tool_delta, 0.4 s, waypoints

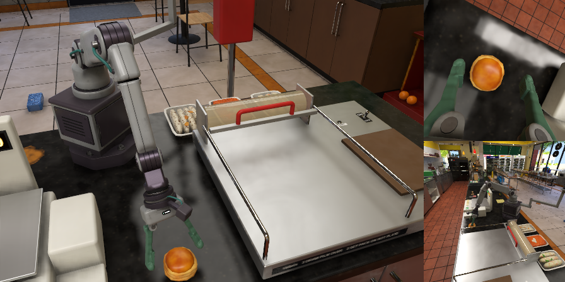R -83 646 494, 21 90 -38, -88 1 -48, 100. Camera 707, 0 58 82, 100 0 0

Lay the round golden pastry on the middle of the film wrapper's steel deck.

R493488520500500500500
